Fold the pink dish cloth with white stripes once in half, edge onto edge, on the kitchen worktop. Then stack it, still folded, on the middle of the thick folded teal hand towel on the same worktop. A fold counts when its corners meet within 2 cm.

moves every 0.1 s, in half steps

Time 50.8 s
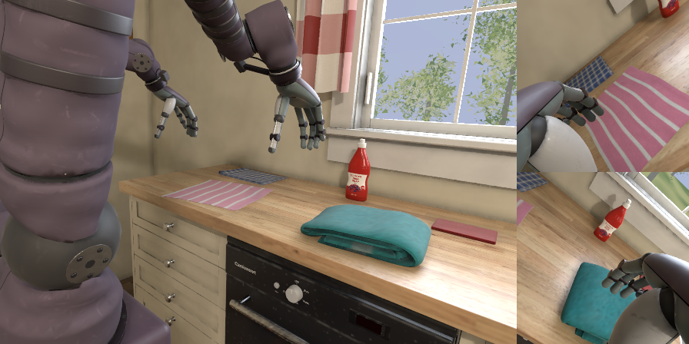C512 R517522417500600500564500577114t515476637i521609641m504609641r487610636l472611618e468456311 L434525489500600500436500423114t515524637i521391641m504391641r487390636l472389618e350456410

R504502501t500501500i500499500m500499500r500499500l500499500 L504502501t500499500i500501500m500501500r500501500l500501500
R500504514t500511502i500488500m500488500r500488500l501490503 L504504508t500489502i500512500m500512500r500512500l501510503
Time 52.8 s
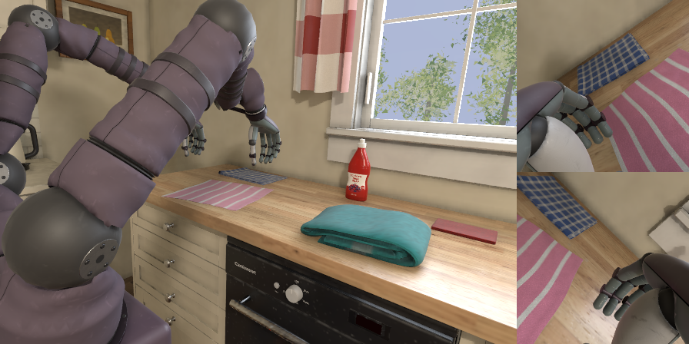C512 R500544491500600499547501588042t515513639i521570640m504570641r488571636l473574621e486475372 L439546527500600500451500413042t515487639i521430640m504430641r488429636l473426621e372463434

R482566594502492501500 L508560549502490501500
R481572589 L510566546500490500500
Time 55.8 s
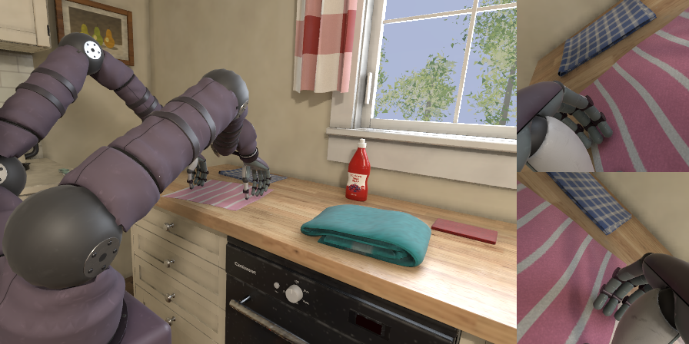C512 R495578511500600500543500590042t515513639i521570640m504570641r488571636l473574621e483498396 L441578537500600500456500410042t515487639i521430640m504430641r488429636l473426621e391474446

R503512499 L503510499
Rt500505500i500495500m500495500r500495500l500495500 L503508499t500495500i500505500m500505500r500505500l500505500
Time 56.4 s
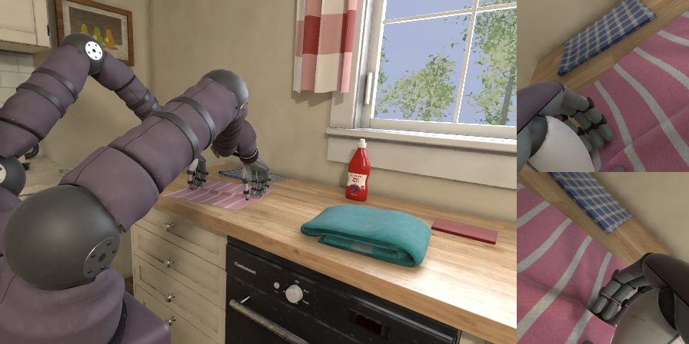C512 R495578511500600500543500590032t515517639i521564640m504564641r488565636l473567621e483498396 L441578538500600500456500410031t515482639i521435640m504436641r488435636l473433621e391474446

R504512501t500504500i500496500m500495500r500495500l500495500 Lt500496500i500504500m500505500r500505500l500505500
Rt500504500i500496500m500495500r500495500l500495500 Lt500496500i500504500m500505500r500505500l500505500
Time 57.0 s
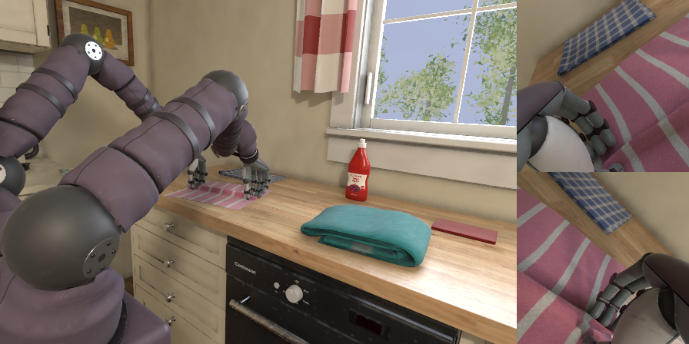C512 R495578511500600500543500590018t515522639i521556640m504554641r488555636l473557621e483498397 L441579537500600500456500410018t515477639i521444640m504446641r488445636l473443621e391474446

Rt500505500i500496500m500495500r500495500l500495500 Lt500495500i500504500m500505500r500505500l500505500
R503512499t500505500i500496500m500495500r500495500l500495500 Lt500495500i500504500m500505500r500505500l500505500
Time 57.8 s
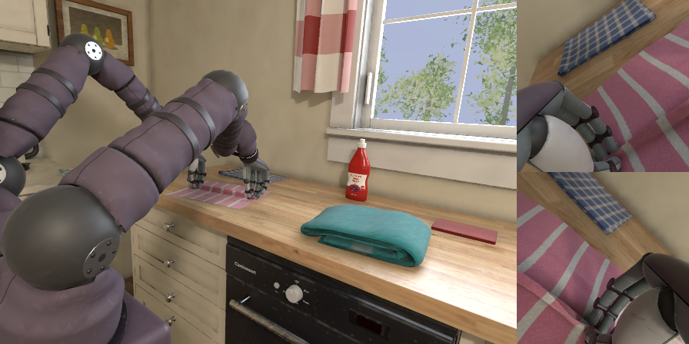C512 R495578511500600500543500590000t515530640i521546641m504544641r487543636l473545621e483498397 L441578538500600500456500410000t515470640i521454641m504457641r487457636l473455621e391474446

Rt500503499i500499500 Lt500495499i500502499m500502499
R503512499t501510497i499497498m500496498 Lt501488497i499506497m500504498
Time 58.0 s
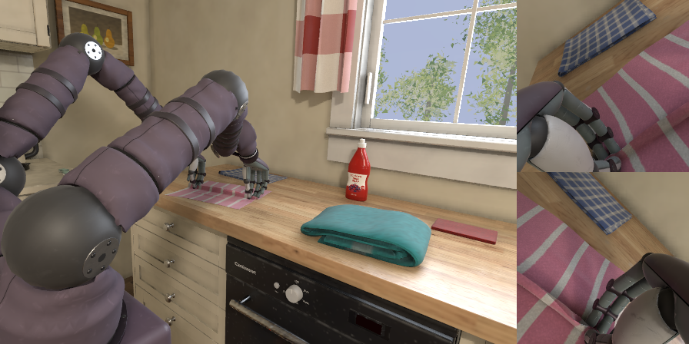C512 R495578511500600500543500590000t515529640i521545641m504543641r487543636l473544621e483498397 L441578538500600500456500410000t515469640i521454641m504457641r487457636l473456621e391474446

Rt502516496i499494497m500495497 Lt501481494i498509495m500505497
Rt502519495i499492496m500494497 Lt502481494m500505497
Li499510496
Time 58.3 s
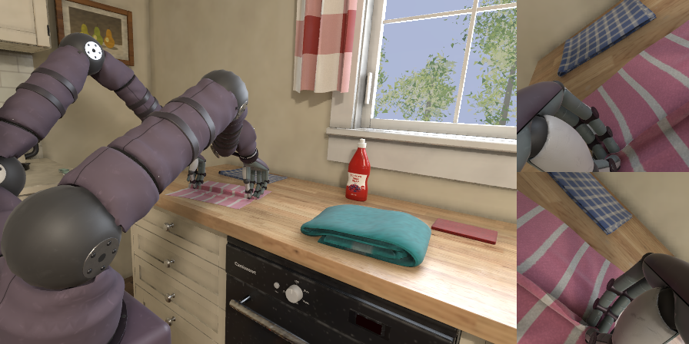C512 R494578511500600500543500590000t515531640i521545640m503543641r487543636l473544621e483498397 L441578537500600500456500410000t515468640i521454641m504458641r487457636l473456621e391474446

hold
hold
Lt501482494
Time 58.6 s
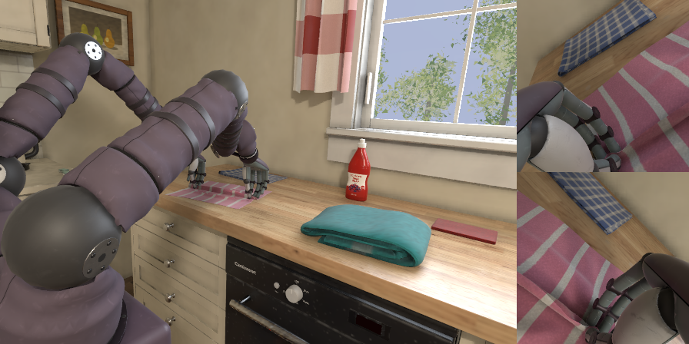C512 R494578511500600500543500590000t515531640i521545640m503543641r487543636l473544621e483498397 L441578538500600500456500410000t516468640i522455641m503459640r487457636l473456621e391474446

L503510499
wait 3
R503506499 L503506499
R502482497 L501482496
R498454492 L499452490
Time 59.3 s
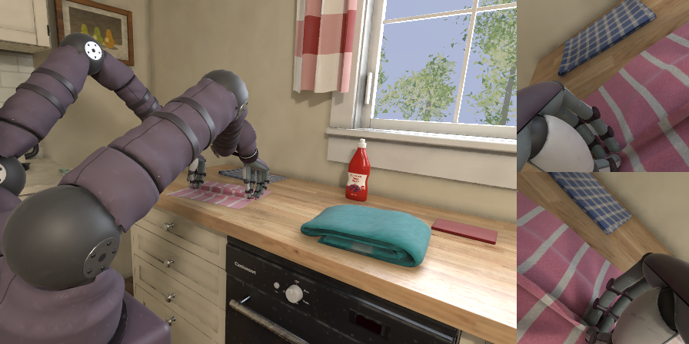C512 R494578511500600500543500590000t515532640i521545640m503543641r487543636l473544621e483498396 L441578537500600500456500410000t516467640i522455641m503459640r487457636l473456621e391474446

R490420479 L494420477
R483400464 L487400462
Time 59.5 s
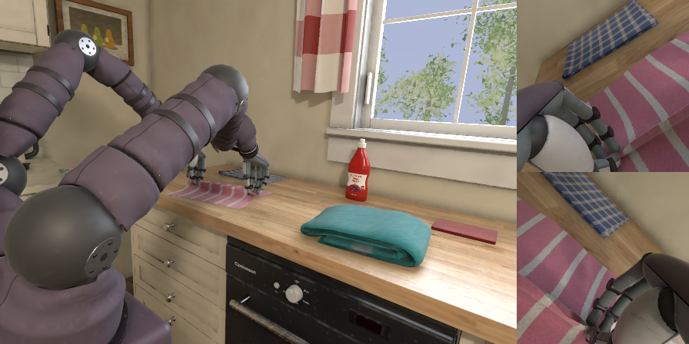C512 R494572510500600500543500590000t515532640i521545640m503543641r487543636l473544621e483494394 L440572536500600500456500410000t516467640i522454641m503459640r487457636l473456621e387471444

R476398446 L476398446
R471404435 L471404432
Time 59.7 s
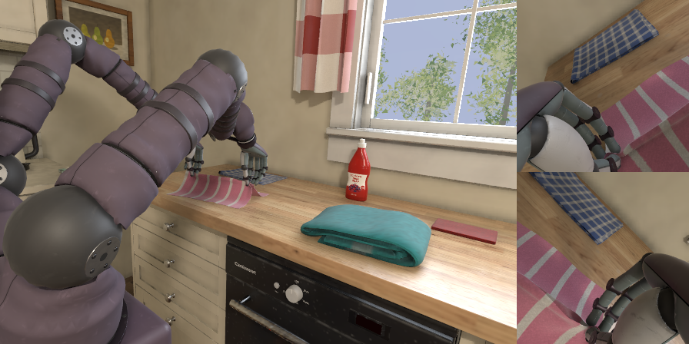C512 R492563506500600500543500590000t515532640i521545640m503543641r487543636l473544621e482488390 L438563532500600500457500410000t516467640i522454641m503459640r487457636l473456621e381467439

R465414423 L466414422
R463422415 L462424414
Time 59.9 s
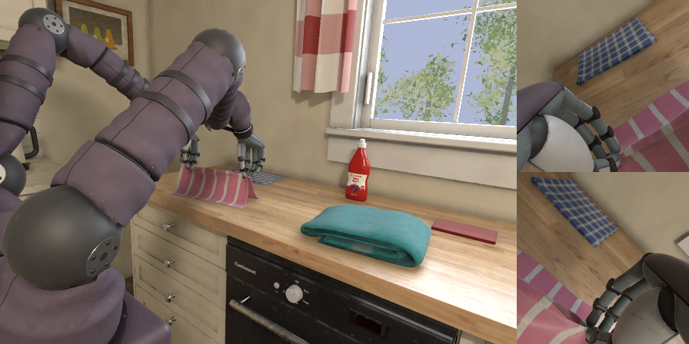C512 R489556500500600500544500590000t515532640i521545640m503543641r487543636l473544621e482481383 L435555526500600500456501410000t516467640i522454641m503459640r487457636l473456621e375463433

R458430409e488426415 L459432410
R456438405 L457438403
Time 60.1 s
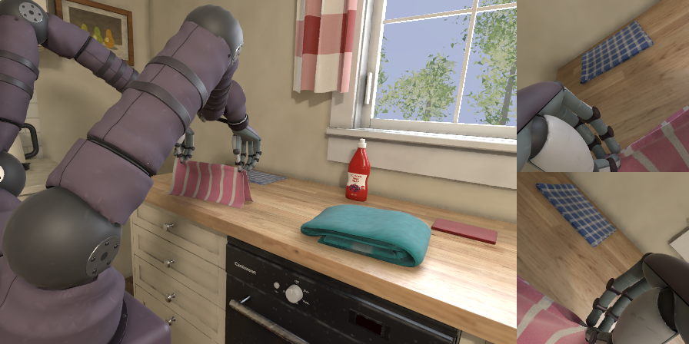C512 R485549493500600501543499590000t515532640i521545640m503543641r487543636l473544621e481474376 L432549519500600501456501410000t516467640i522454641m503459640r487457636l473456621e368460427

R455444402 L456444401
R458450402 L456450401
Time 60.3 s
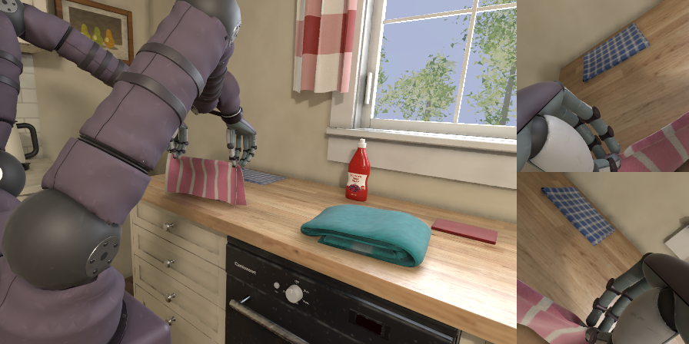C512 R481544484500600501543499590000t515532640i521545641m503543641r487543636l473544621e480469368 L428544511500600501456501410000t516467640i522454641m503459640r487457636l473456621e360458420

R461458411 L461460411
R469470428 L469470428
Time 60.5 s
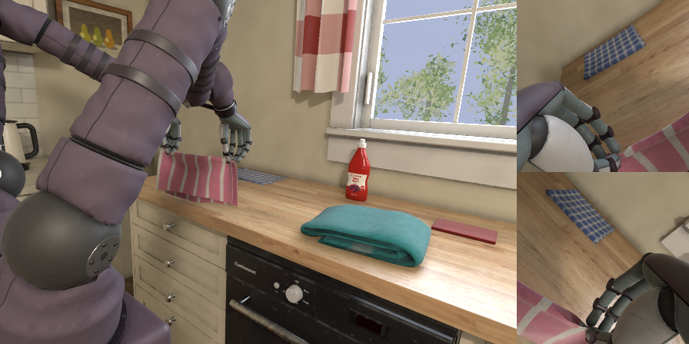C512 R477540476500600501543499590000t515532640i521545641m503543641r487543636l473544621e478464361 L424540503500600501456501410000t516467640i522454641m503459640r487457636l473456621e352457414

R482484454 L482484454
hold
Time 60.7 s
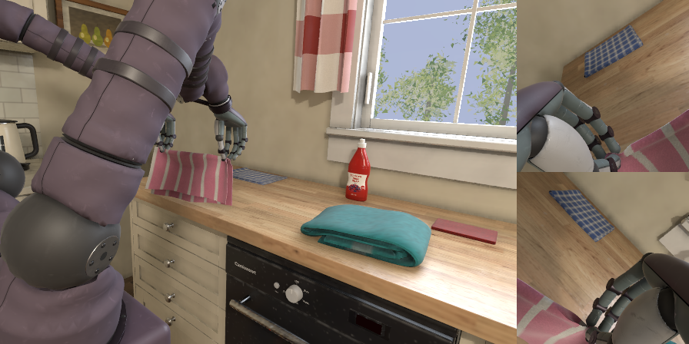C512 R475538471500600501543499590000t515532640i521545641m503543641r487543636l473544621e478462356 L421537498500600501456501410000t516467640i522454641m503459640r487457636l473456621e347457411

hold
hold
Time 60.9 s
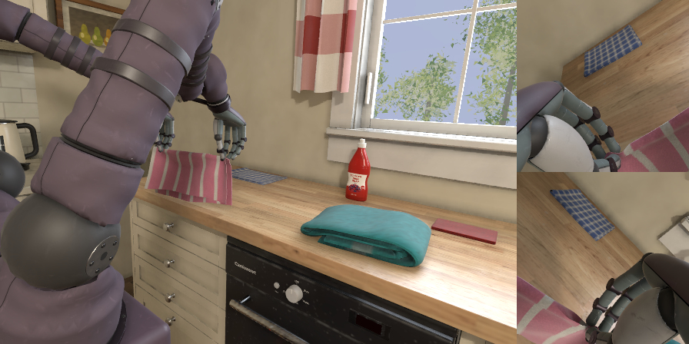C512 R475538471500600500543500590000t515532640i521545640m503543641r487543636l473544621e477462355 L421537497500600500456500410000t516467640i522454641m503459640r487457636l473456621e347457410

hold
hold
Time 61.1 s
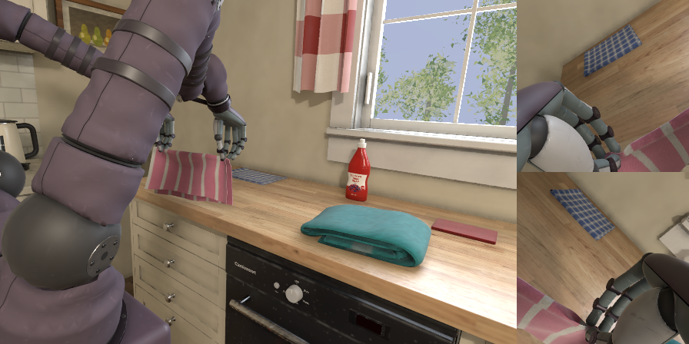C512 R475538471500600500543500590000t515532640i521545641m503543641r487543636l473544621e477462355 L421537497500600500456500410000t516467640i522454641m503459640r487457636l473456621e347457410

hold
hold
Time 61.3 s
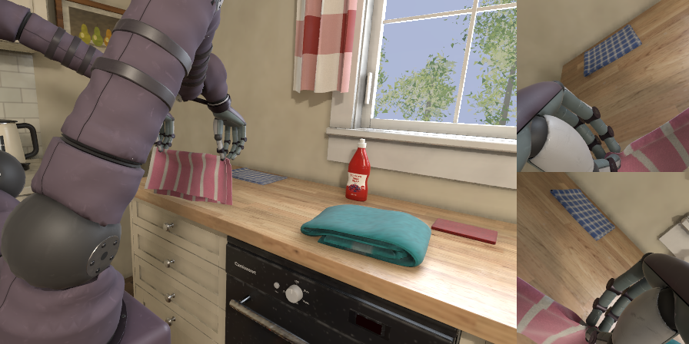C512 R475537471500600500543500590000t515532640i521545641m503543641r487543636l473544621e477462355 L421537497500600500456500410000t516467640i522454641m503459640r487457636l473456621e347457410

hold
hold
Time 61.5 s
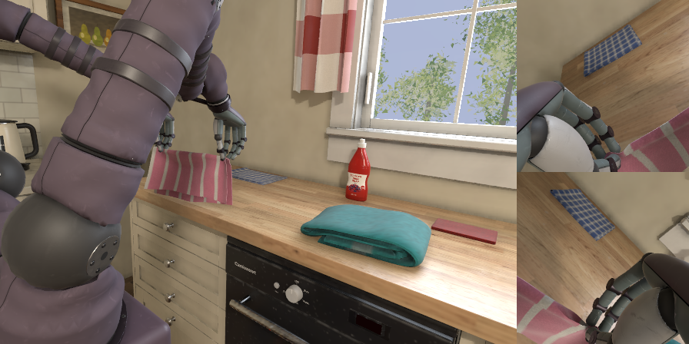C512 R475537471500600500543500590000t515532640i521545640m503543641r487543636l473544621e477462355 L421537497500600500456500410000t516467640i522454641m503459640r487457636l473456621e347457410

hold
hold
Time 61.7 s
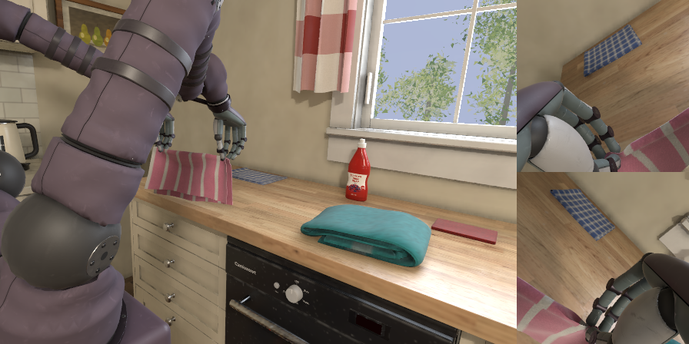C512 R475537471500600500543500590000t515532640i521545640m503543641r487543636l473544621e477462355 L421537497500600500456500410000t516467640i522454641m503459640r487457636l473456621e347457410

hold
hold
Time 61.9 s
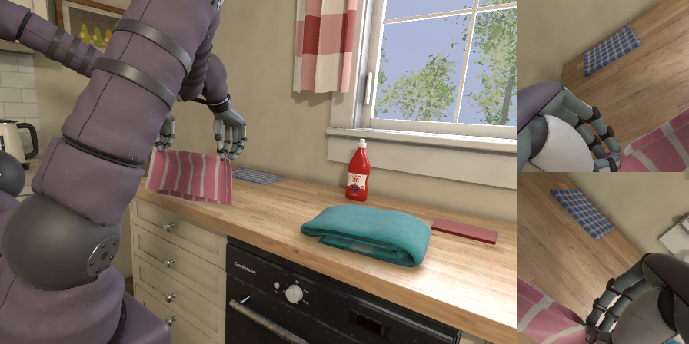C512 R475537471500600500543500590000t515532640i521545641m503543641r487543636l473544621e477462355 L421537497500600500456500410000t516467640i522454641m503459640r487457636l473456621e347457410

hold
hold
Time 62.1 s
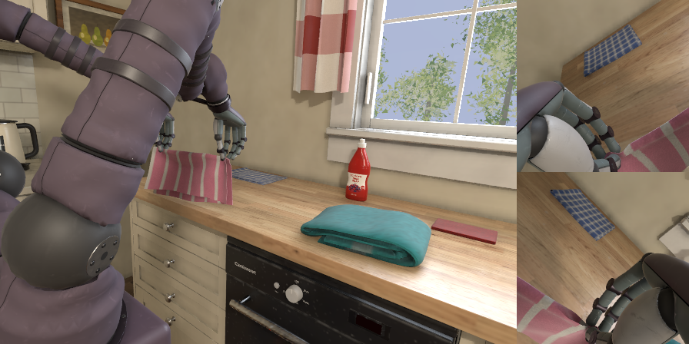C512 R475537471500600500543500590000t515532640i521545640m503543641r487543636l473544621e477462355 L421537497500600500456500410000t516467640i522454641m503459640r487457636l473456621e347457410

hold
hold
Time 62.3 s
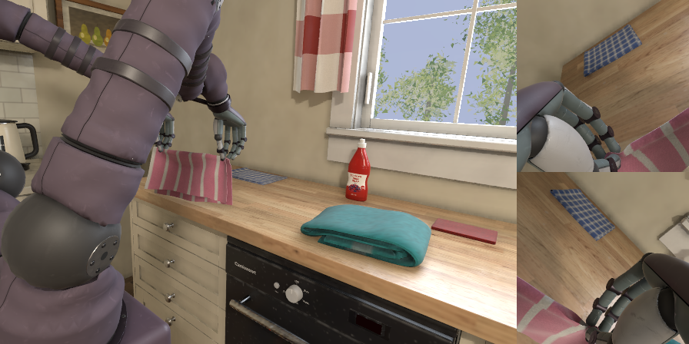C512 R475537471500600500543500590000t515532640i521545640m503543641r487543636l473544621e477462355 L421537497500600500456500410000t516467640i522454641m503459640r487457636l473456621e347457410

hold
hold
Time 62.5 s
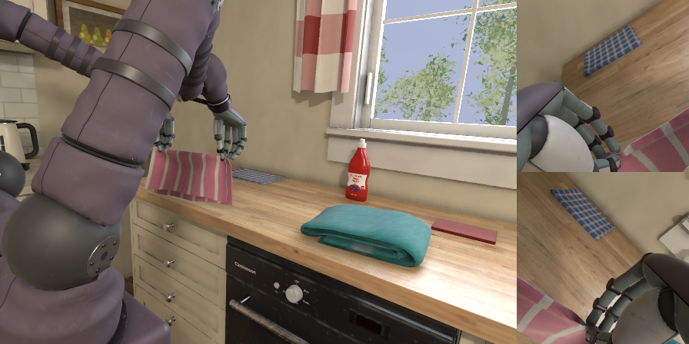C512 R475538471500600500543500590000t515532640i521545641m503543641r487543636l473544621e477462355 L421537497500600500456500410000t516467640i522454641m503459640r487457636l473456621e347457410

hold
hold
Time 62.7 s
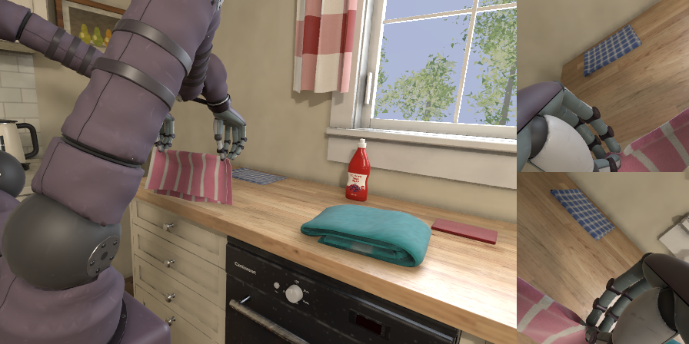C512 R475538471500600500543500590000t515532640i521545640m503543641r487543636l473544621e477462355 L421537497500600500456500410000t516467640i522454641m503459640r487457636l473456621e347457410

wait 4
R515514524 L515514524
R527528549 L527528549
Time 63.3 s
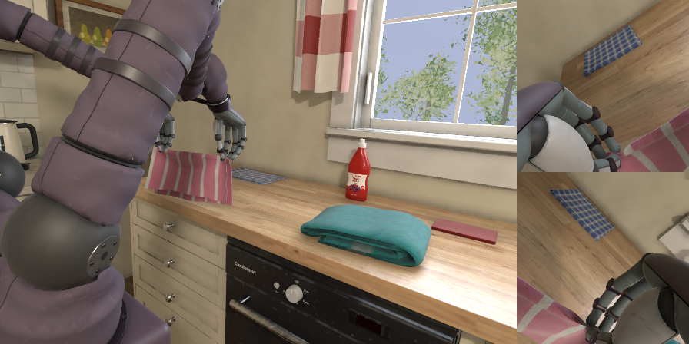C512 R475538471500600500543500590000t515532640i521545640m503543641r487543636l473544621e478462356 L421537497500600500456500410000t516467640i522454641m503459640r487457636l473456621e348457411

R539548575 L539548575
R546564586 L546562586
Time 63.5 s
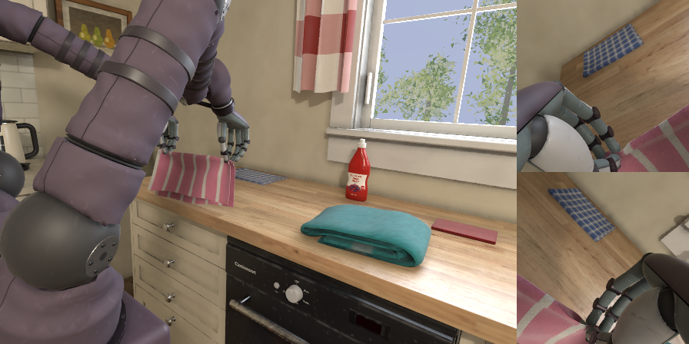C512 R478541477500600500543500590000t515532640i521545640m503543641r487543636l473544621e479465362 L424541503500600500456500410000t516467640i522454641m503459640r487457636l473456621e353457415

R546574589 L547572587
R547580587 L545578588
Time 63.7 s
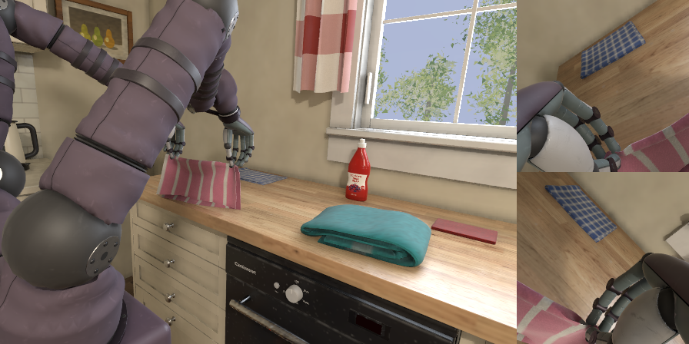C512 R481546484500600499543501590000t515532640i521545640m503543641r487543636l473544621e480469369 L428546510500600499456499410000t516467640i522454641m503459640r487457636l473456621e361458421

R546584586 L545582588
R546584586e508574588 L545584588
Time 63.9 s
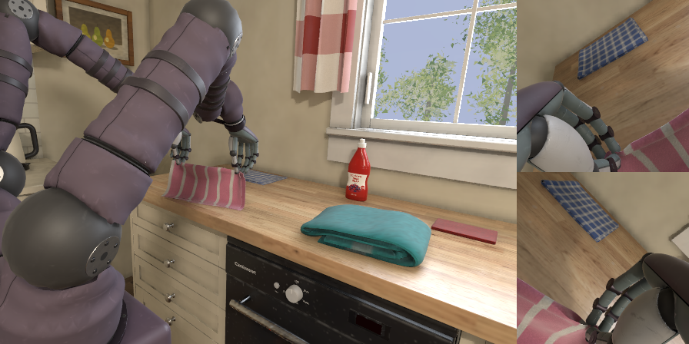C512 R485553492500600499543501590000t515532640i521545640m503543641r487543636l473544621e481475377 L431553518500600499456499410000t516467640i522454641m503459640r487457636l473456621e368460428

R545584588e507582587 L545584588
R546582589e505590585 L546582589
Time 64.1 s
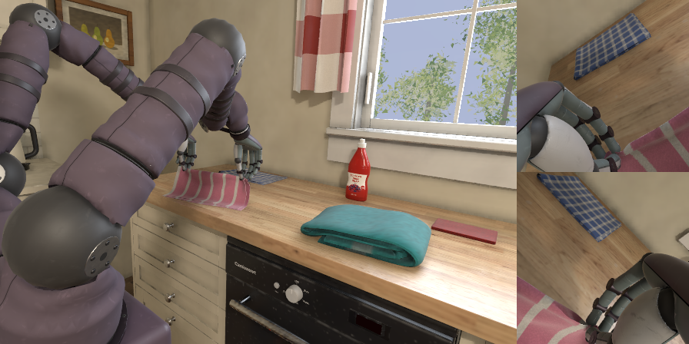C512 R488560499500600499543501590000t515532640i521545640m503543641r487543636l473544621e482481384 L435560525500600499456499410000t516467640i522454641m503459640r487457636l473456621e376463434

R547578592 L548578590
R547572592 L547572592
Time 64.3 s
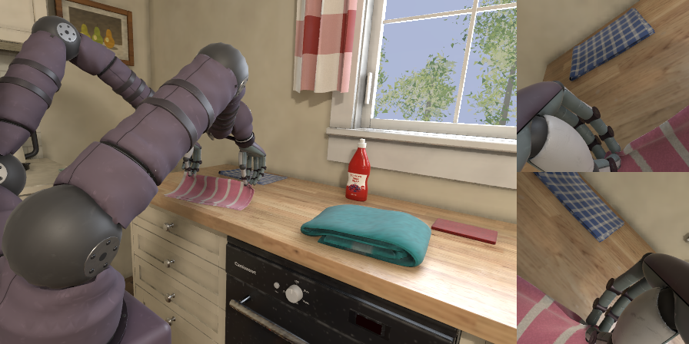C512 R492566506500600499543501590000t515532640i521545640m503543641r487543636l473544621e483490391 L438566532500600499456499410000t516467640i522454641m503459640r487457636l473456621e382468441

R542560584 L542560584
R538546569m501495497l500501500 L537546571l500499500
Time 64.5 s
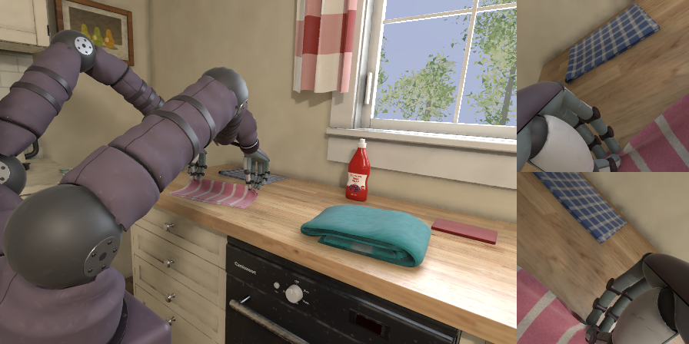C512 R495572514500600499543501590000t515532640i521545640m503543641r487543636l473544621e483499398 L442572540500600499456499410000t516467640i522454641m503459640r487457636l473456621e387474447

R524526543t501510497i499498498m501501499r499505500l499506500 L525526546t500490496i498503497m501497499r499495500l499494500
R514510522t500497499i500510500m501513500r500513500l499516501 L514510522t500503499i499491499m500486500r500487500l499484501
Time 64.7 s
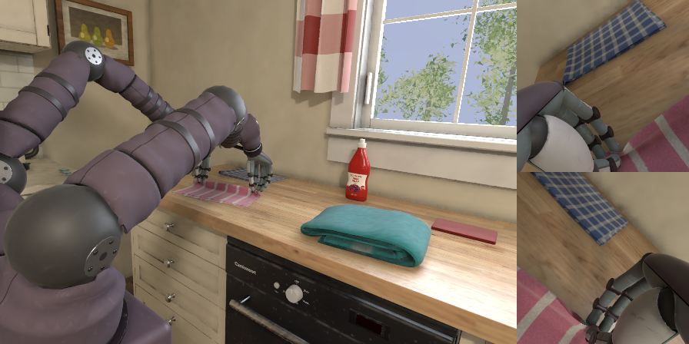C512 R498575518500600499543501590000t515532640i521546640m503543641r487544636l473546621e481506402 L444575545500600499456499410000t516467640i522454641m504458640r487456636l473454621e389478451

R507500507t500488500i500517500m501520501r500517500l500519500 L506498509t499513500i499483500m500484500r500483500l500481500
R504494505t500485500i500517500m500518499r501511499l501512499 L505494503t500516501i500483500m500481501r501489499l501488499
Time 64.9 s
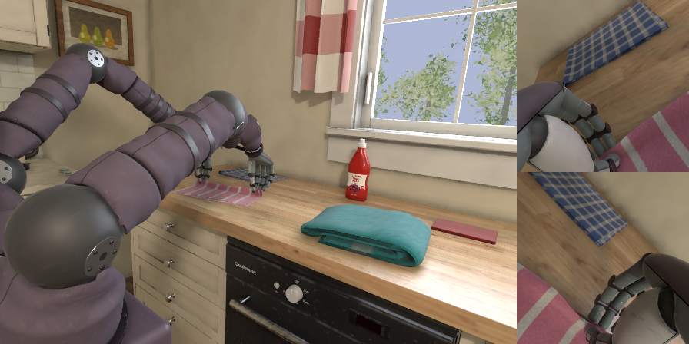C512 R498574519500600500543500590011t515529639i521555640m504555641r487555636l472559622e481507402 L445574545500600500456500410009t515470639i521446640m504447640r487445636l472441622e389479451

R505490503i500510500m500510499r500510500l501507499 L507488504t500511501m500489501r500490500l501493499
R504482505t500497500l500505500 L505480503i500497500l500495500
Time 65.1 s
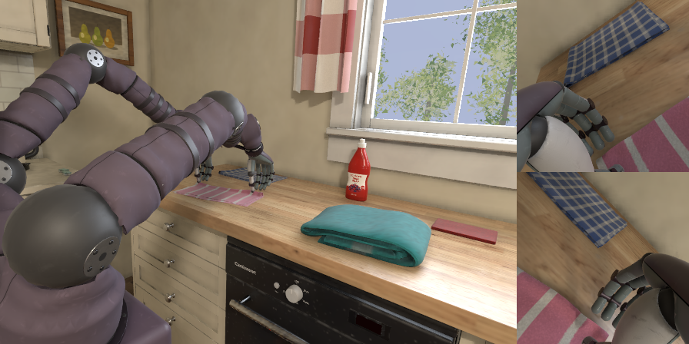C512 R498574520500600500543500590030t515520639i521564640m504564640r488560636l473564620e481507403 L445574546500600500456500410029t515480640i521436641m504437641r488439636l473436620e389479452

R504470501 L504468501m500499500
R501462498 L501462498
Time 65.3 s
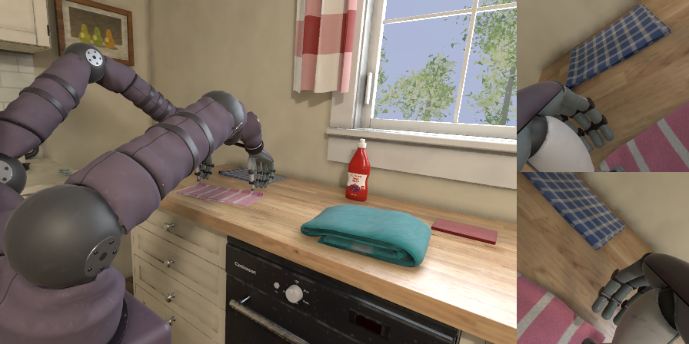C512 R499571520500600500543500590031t515519639i521565640m504565640r487564636l473568621e480507403 L445571546500600500456500410030t515481640i521436641m504436641r487436636l473432621e388478451

R501464496 L502464494
R499470494 L500472493
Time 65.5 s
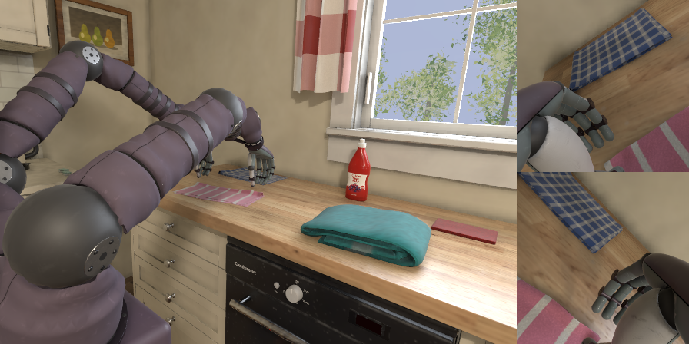C512 R498568520500600500543500590030t515520639i521565640m504565640r487565636l472568621e480505402 L445568546500600500456500410030t515481640i521436641m504436641r487435636l472432621e387477450

R501484496 L499484494
R501494496 L502494497
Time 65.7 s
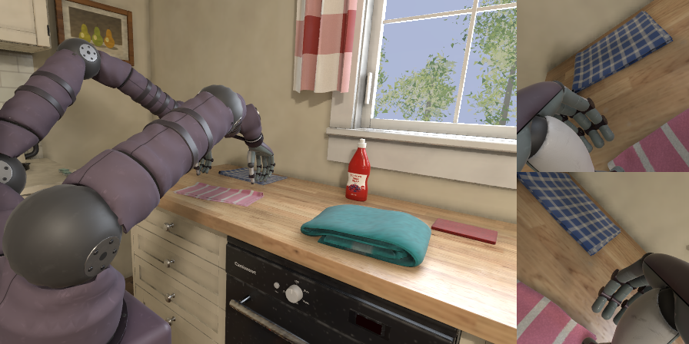C512 R498566519500600500543500590030t515520639i521565640m504565640r487565636l472568621e480504402 L444566545500600500456500410030t515481640i521436641m504436641r487435636l472432621e386476450

hold
R503502499
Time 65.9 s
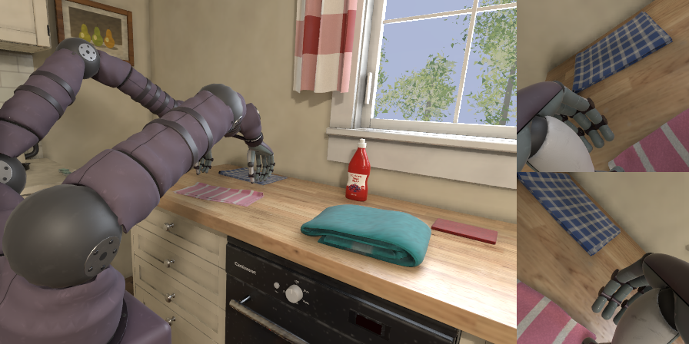C512 R498566519500600500543500590030t515520639i521565640m504565640r487565636l472568621e480504401 L445565545500600500456500410030t515481640i521436641m504436641r487435636l472432621e386476450

hold
hold
R501512503 L503512499
